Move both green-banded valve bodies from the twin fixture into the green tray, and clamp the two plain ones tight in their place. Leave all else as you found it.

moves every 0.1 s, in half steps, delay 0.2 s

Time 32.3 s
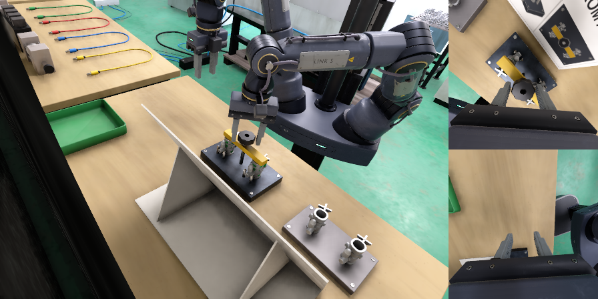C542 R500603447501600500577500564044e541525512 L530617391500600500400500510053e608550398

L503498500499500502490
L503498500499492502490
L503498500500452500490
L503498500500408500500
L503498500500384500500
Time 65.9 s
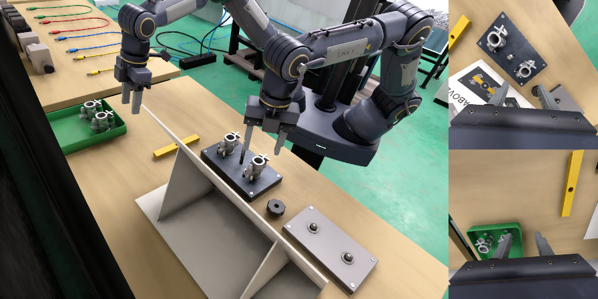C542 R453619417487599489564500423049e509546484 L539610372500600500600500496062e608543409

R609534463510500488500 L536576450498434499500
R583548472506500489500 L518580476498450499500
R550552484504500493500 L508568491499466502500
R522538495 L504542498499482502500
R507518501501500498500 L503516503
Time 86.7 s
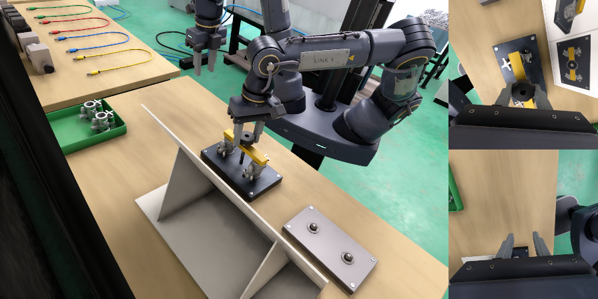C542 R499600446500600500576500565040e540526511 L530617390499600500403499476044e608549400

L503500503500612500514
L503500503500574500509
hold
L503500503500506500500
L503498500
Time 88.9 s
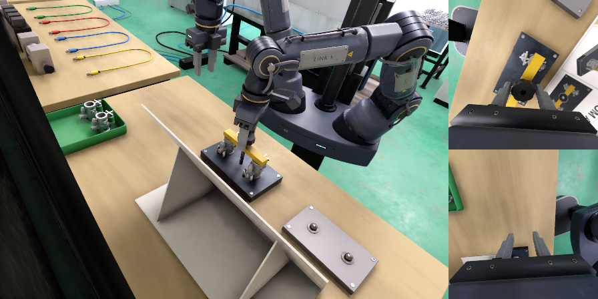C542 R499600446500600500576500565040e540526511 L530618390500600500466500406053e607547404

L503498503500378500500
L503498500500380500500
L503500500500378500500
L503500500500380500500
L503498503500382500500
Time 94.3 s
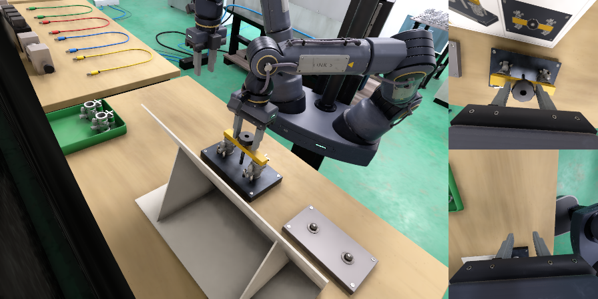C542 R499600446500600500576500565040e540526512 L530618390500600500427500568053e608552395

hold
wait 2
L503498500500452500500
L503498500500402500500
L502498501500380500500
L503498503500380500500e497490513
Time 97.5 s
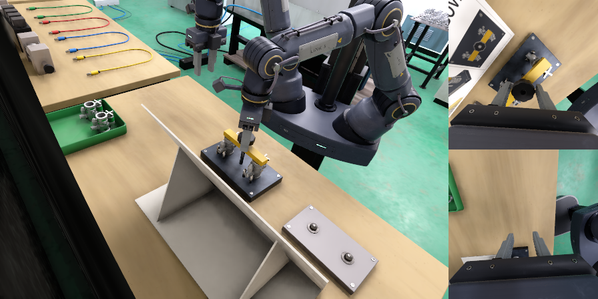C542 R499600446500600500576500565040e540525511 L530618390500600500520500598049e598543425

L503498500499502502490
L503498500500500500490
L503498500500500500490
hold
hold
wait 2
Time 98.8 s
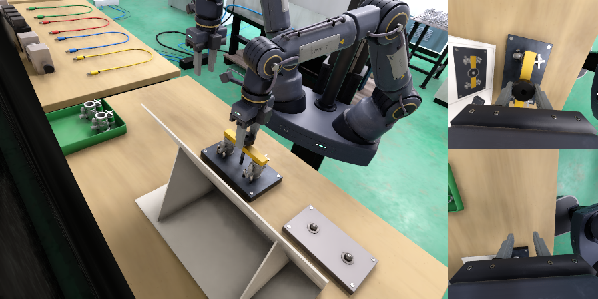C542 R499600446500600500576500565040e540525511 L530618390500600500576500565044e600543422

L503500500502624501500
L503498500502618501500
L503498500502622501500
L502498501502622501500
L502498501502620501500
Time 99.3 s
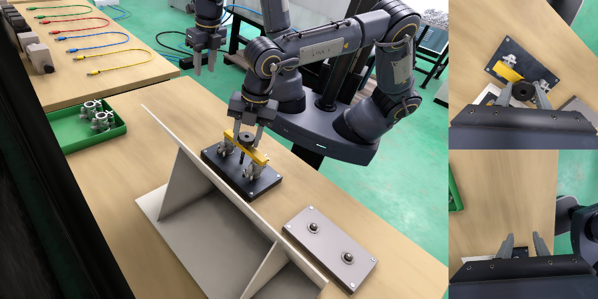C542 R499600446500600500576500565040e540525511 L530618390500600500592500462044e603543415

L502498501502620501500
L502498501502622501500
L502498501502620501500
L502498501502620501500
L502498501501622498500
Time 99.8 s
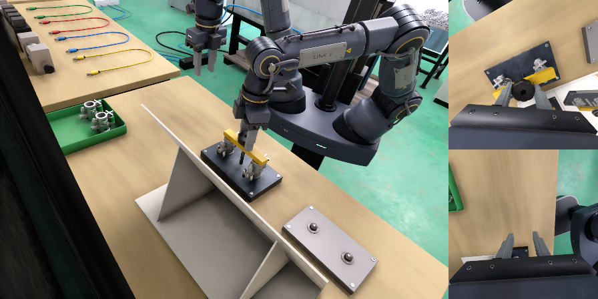C542 R499600446500600500576500565040e540525511 L530618390500600499509499400044e606545408

L502498501501620498500
L502498501503622500500
L502498501503624500500
L502498501501622498500
L502498501501620498500
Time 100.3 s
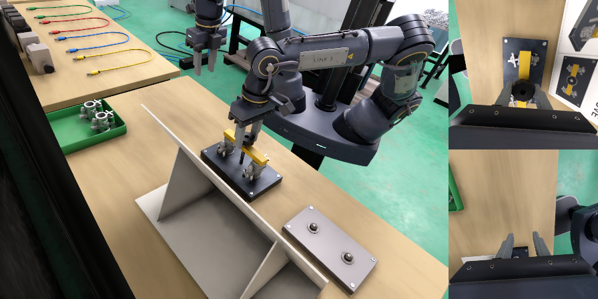C542 R500600446500600500576500565040e540525511 L530618390499600500415499447044e607548402

L502498501501620498500
L502498501500620500500
L503498500500612500514
L503498500500574500509
L503498500500528500500
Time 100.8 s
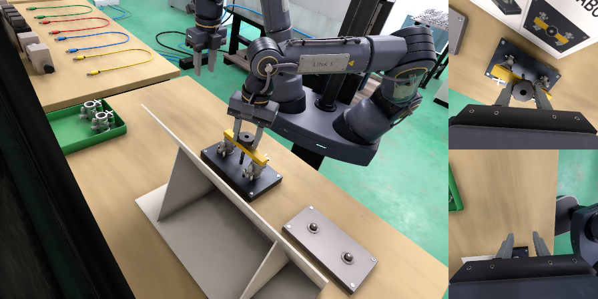C542 R499600446500600500576500565040e540525511 L530618390499600500413499550044e608551396

hold
hold
L503500503
hold
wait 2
L503498500500452500500
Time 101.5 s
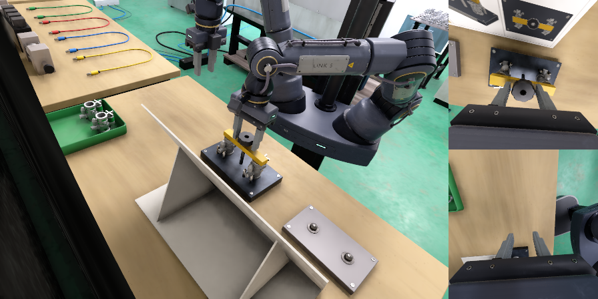C542 R499600446500600500576500565040e540525512 L530618390500600500426500567053e608552395

L503498500500404500500
L502498501500380500500e496492515
L503498503500380500500
L503498500500378500500
L502498501500378500500
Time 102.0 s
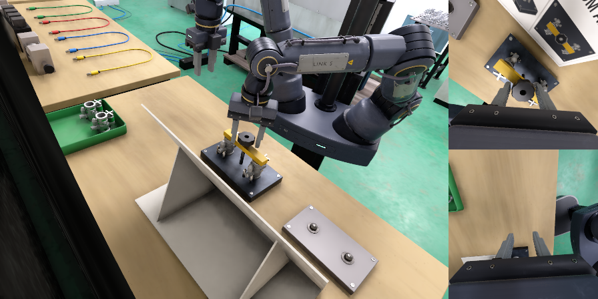C542 R499600446500600500576500565040e540525511 L530618390500600500400500509053e608551397

L502498501500378500500
L503498503500378500500
L504498501500380500500
L503498500500380500500
L503498500500380500500
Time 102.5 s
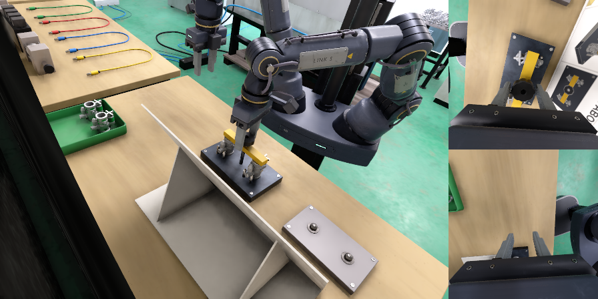C542 R499600446500600500576500565040e540526512 L530618390500600500447500415053e607547403

L503498500500378500500
L503498503500378500500
L502498501500378500500
L503498500500380500500
L503498500500380500500
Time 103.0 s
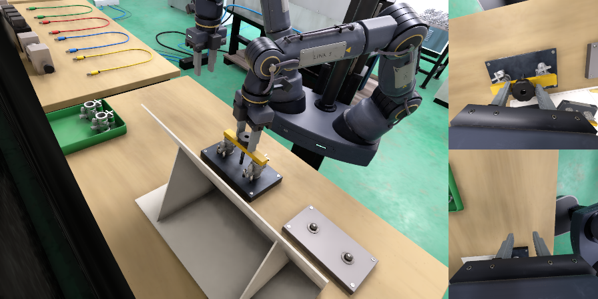C542 R499600446500600500576500565040e540526511 L530618390500600500551500414053e605544409

L502498501500380500500
L503500500500380500500
L504500501500378500500
L504498501500378500500
L502498501500380500500
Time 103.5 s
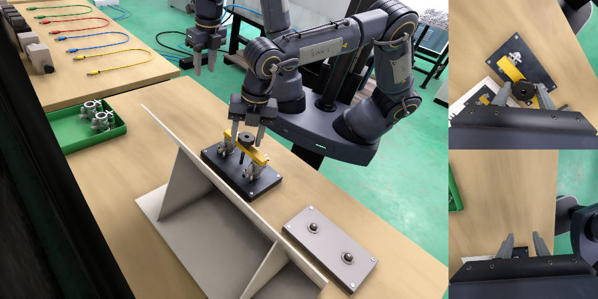C542 R499600446500600500576500565040e540526511 L530618390500600500600500506053e602543416

L502498501500380500500
L503500500500380500500
L504498501500388500460
L503498503499428502460
L502498501499472502460
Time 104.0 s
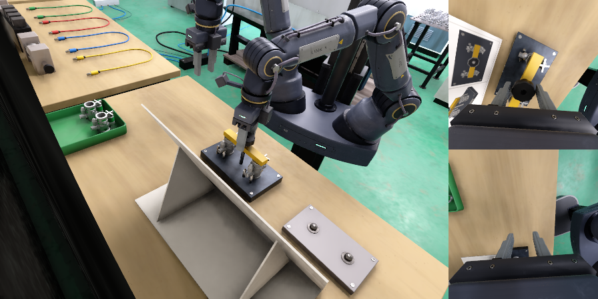C542 R499600446500600500576500565040e540526511 L530618390500600500550500586053e599543423

L503498500500496500500
L503498500500500500460
L504498501500500500490
L504498501500500500490
L504498501500500500490
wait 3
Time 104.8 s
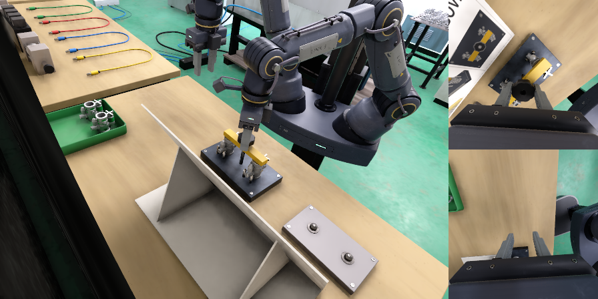C542 R499600446500600500576500565040e540526511 L530618390499600500520500598044e599543426

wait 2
L504498501500550500500
L504500501500598500500
L503500500500624500500
L503500500500622500500
L503500500500622500500
L503500500500624500500
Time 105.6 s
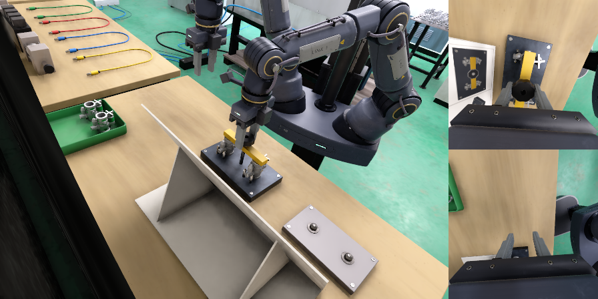C542 R499600446500600500576500565040e540526512 L530618390500600500569500572044e600543422

L503500500500622500500
L503500500500624500500
L503500500500622500500
L503500500500622500500
L503500500500620500500
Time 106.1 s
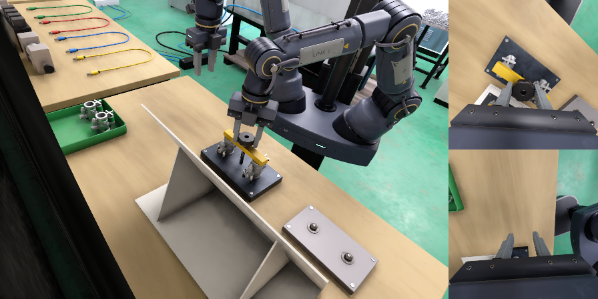C542 R499600446500600500576500565040e540526511 L530618390500600500591500459044e603543415

L503500500500620500500
L502500501500624500500
L502500501500624500500
L502500501500622500500
L502500501500624500500
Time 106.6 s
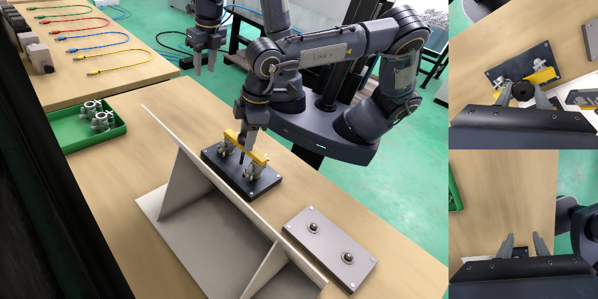C542 R500600446500600500576500565040e540526511 L530618390500600500506500400044e606545408

L502498501500622500500
L502498501500618500500
L502498501500588500500
L502498501500554500500
L502498501500538500500
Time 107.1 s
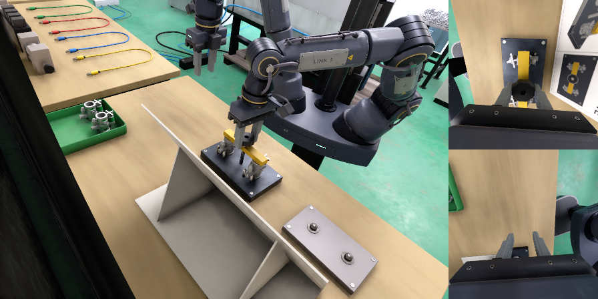C542 R499600446500600500576500565040e540526511 L530618390500600500415500447044e607548402

L502498501500534500500
L502498501500532500500
L502498501500534500500
L502498501500534500500
L502498501500534500500
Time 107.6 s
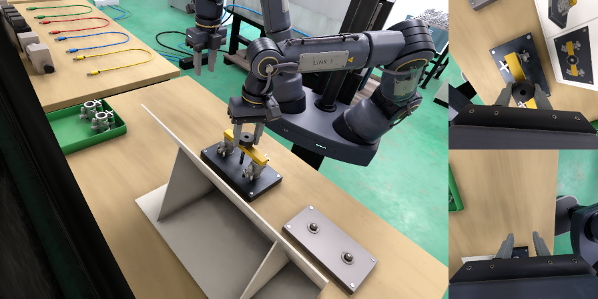C542 R499600446500600500576500565040e540526512 L530618390500600500402500479044e608549400

L502498501500534500500
L502498501500534500500
L502498501500536500500
L502498501500536500500
L502498501500536500500
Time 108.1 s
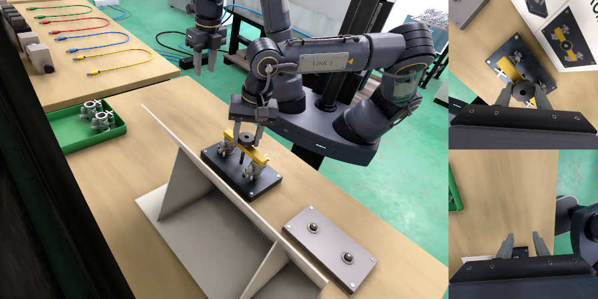C542 R500600446500600500576500565040e540526512 L530618390500600500400500508044e608550398

L502498501500534500500
L503498503500528500500
L503498503500520500500
L503498503500516500500
L502498501500516500500
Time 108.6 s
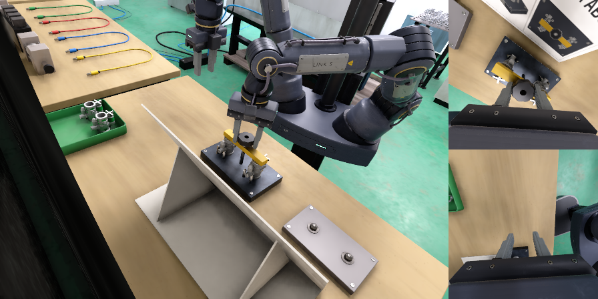C542 R499600446500600500576500565040e540526511 L530618390500600500406500533044e608551397

L502498501500516500500
L502498501500516500500
L502498501500516500500
L502498501500496500500
hold
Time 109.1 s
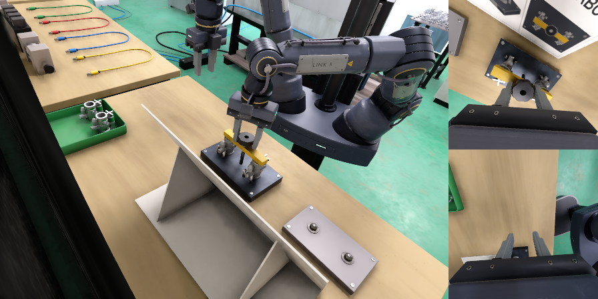C542 R500600446500600500576500565040e540526512 L530618390500600500409500542044e608552397

hold
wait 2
L502498501500496500520
L502494501
L502476501
L507452501
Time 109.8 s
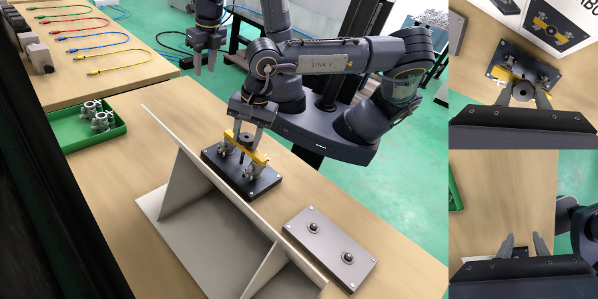C542 R500600446500600500576500565040e540526512 L530618390500600500409500541044e608552397

L523426498
L544410494
L567412491
L584428489
L579450490
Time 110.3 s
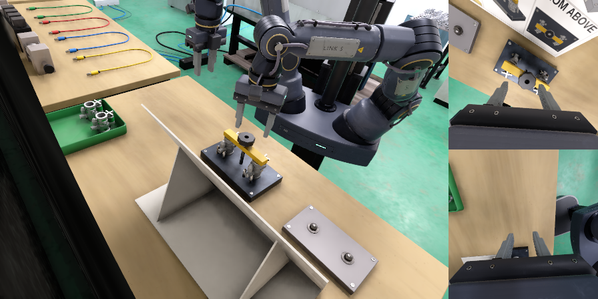C542 R499600446500600500576500565040e540526512 L534605390500600500408500540064e612547399

L558468493
L528486497
L511494499
hold
hold
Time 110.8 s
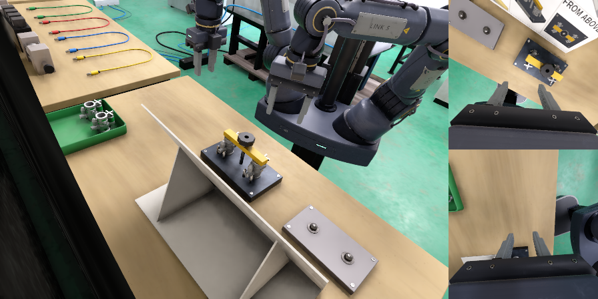C542 R500600446500600500576500565040e540526511 L550593387500600500408500540064e627538399

hold
hold
hold
hold
hold
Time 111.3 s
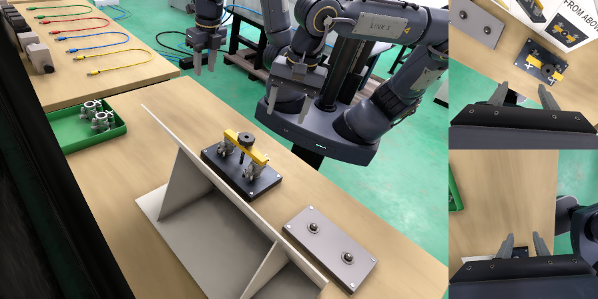C542 R500600446500600500576500565040e540526511 L550593387500600500408500540064e627538399

hold
hold
hold
hold
hold
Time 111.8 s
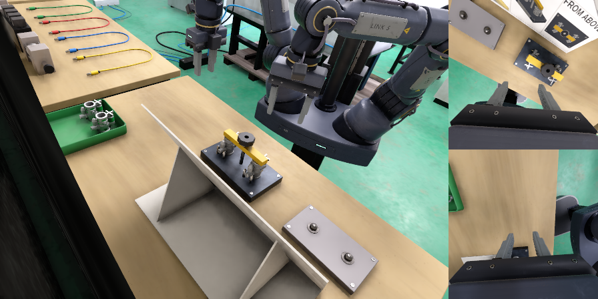C542 R500600446500600500576500565040e540526511 L550593387500600500408500540064e627538399

done
